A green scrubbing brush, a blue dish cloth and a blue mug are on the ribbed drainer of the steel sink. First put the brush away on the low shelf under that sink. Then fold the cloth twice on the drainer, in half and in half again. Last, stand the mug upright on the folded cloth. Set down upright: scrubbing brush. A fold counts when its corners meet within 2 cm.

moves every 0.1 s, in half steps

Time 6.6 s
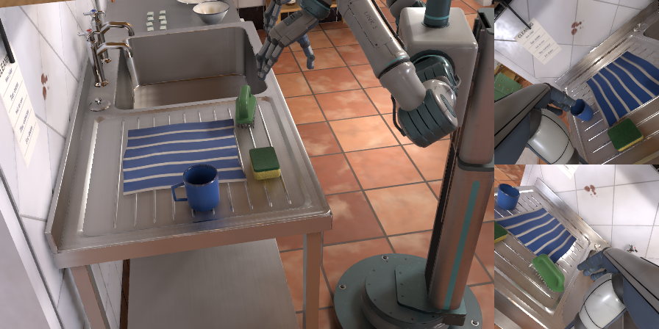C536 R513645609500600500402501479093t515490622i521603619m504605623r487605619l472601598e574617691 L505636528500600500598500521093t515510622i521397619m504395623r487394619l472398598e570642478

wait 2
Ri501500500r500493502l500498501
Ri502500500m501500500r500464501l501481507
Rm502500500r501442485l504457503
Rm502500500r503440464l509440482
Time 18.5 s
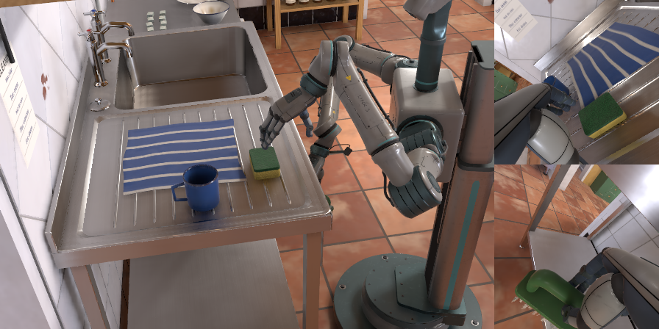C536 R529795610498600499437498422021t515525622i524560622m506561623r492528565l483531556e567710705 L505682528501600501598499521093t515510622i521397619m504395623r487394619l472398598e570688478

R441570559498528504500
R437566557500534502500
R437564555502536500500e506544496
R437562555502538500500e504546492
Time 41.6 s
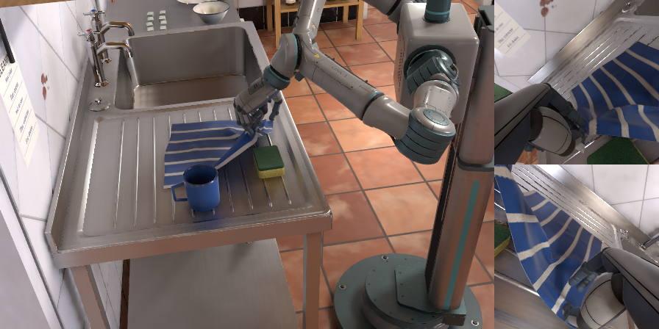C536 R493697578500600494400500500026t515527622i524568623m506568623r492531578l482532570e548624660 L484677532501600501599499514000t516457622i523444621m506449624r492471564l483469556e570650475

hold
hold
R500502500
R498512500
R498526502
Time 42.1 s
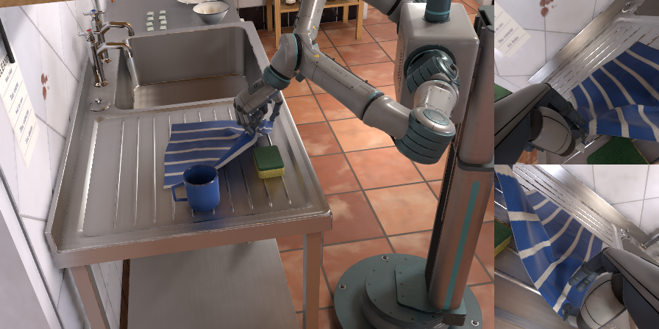C536 R493698578500600494400500499026t515527622i524568623m506568623r492531578l482532570e547624660 L484677532501600501599499514000t516457622i523444621m506449624r492471564l483469556e570650475

R500532504
R500534506
R500526504
R502516502
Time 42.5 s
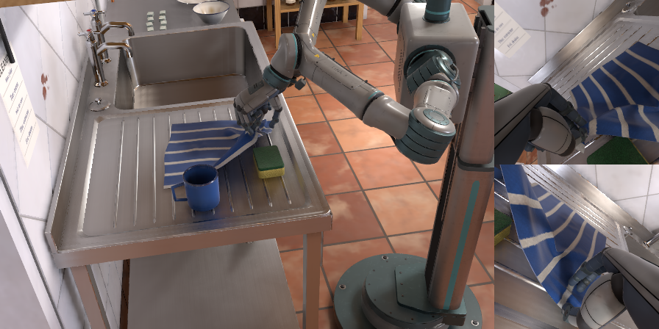C536 R493703578500600494400500499026t515527622i524568623m506567622r492531578l482532570e546626660 L484677532501600501599499514000t516457622i523444621m506449624r492471564l483469556e570650475

Rt500500501
R500514500m500501501 L498502500
R500512500
hold
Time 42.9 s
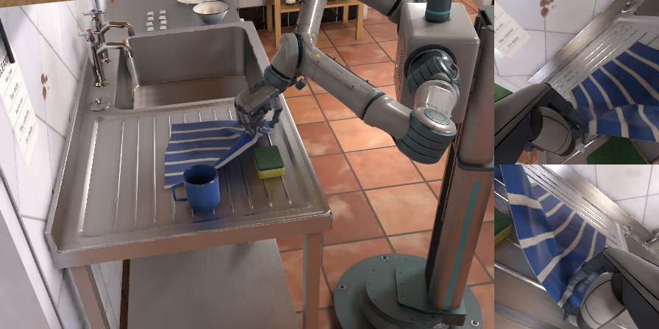C536 R493703578500600494400500499025t515528622i524568623m506567622r492531578l482532570e546626660 L485677532501600501599499514000t516457622i523444621m506449624r492471564l483469556e570650475

R500510502
hold
hold
R500508500m500502502
hold
Rt499499500
R502510502m500503501
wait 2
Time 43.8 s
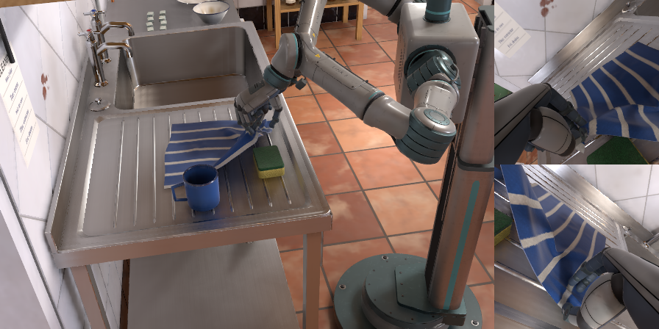C536 R493703579500600494400500499025t515527622i524568623m506567623r492531578l482532570e546626660 L485677532501600501599499514000t516457622i523444621m506449624r492471564l483469556e570650475

Rm500503501
hold
R500510500500500500500
hold
Rm500504501
hold
hold
R500510502m501504501
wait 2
Rt500504500i500493499m500497500
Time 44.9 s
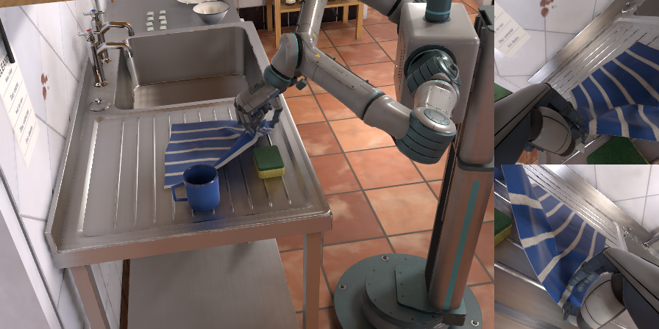C536 R493703579499600494400499499026t515527622i524568623m507569623r492531578l482532570e546626660 L485677532501600501599499514000t516457622i523444621m506449624r492471564l483469556e570650475

Rm500496500
Rt500504500m500495500
Rt500503501i500497500m500496501
Rt500503500m500496500
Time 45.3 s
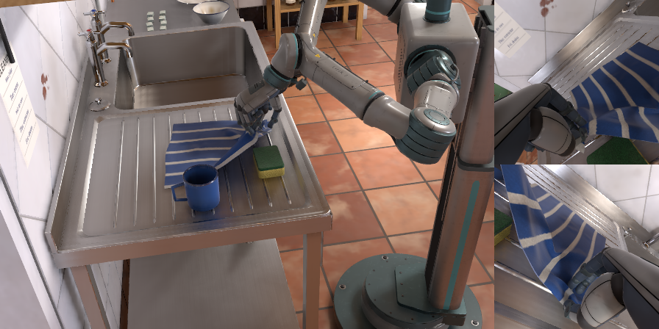C536 R493703579499600494400499499015t515532622i524561622m507563622r492531578l482532570e546626660 L485677532501600501599499514000t516457622i523444621m506449624r492471564l483469556e570650475

Rt500503501m500496501
Rt500504500i500497499m500496500
Ri500496499m500496500
Rt500504500i500498499m500496500
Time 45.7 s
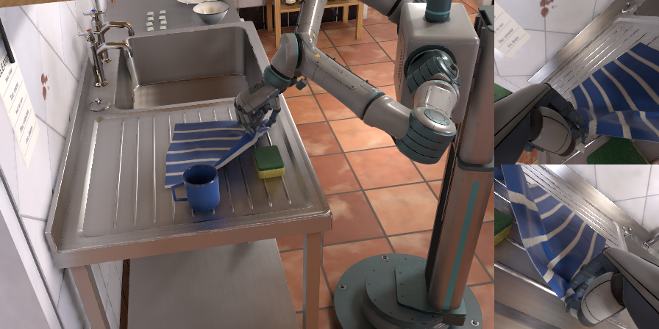C536 R493703579499600494400499499005t515537622i524558622m507557622r492531578l482532570e546626660 L485677532501600501599499514000t516457622i523444621m506449624r492471564l483469556e570650475

Ri500501501m500497501
Rt499503501m500497501
Rt499503501m500497501
Rt499504500i500497499m500496500
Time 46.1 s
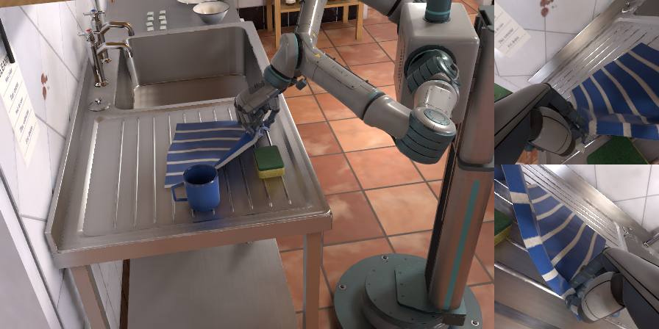C536 R493703579499600494400499499001t515540622i524559622m507553623r492531578l482532570e546626660 L485677532501600501599499514000t516457622i523444621m506449624r492471564l483469556e570650475

Rt500506500i500495499m500495500
Rt500501499i500497499m499500500
Ri500499500
R502510500i500496499m500500499
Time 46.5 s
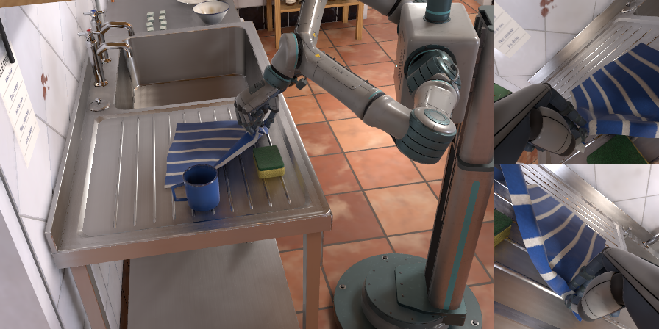C536 R493703578499600494400499499000t515540623i524556621m506552623r492531578l482532570e546626660 L485677532501600501599499514000t516457622i523444621m506449624r492471564l483469556e570650475

Ri500495499
Ri500495499
Rt500504498i499497499m500499499
R500510500t501517493i497493497m499492496r500500497l501500498
